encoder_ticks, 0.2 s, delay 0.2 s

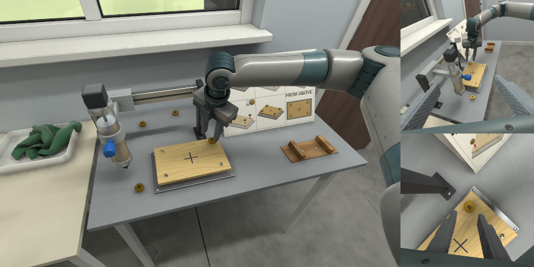R joints 92 39 -94 114 80 -84 -49, 598 -170 101, 19 0 -98, -81 -57 -16, 41. L joints 23 66 30 130 -55 83 -10, 402 311 391, 37 -82 -44, -91 -41 0, 110. Torso joints 606. Base. Head -14 44. Camera 134 -19 575, 70 -17 -70, -24 -97 0
3095,2496,983,3342,2953,1090,1487,41,2306,2796,2388,3523,1425,2989,1934,110,606,0,0,2048,1890,2548

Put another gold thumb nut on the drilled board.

3106,2475,949,3426,2789,1112,1447,51,2309,2799,2385,3521,1426,2988,1934,110,604,0,0,2048,1890,2548
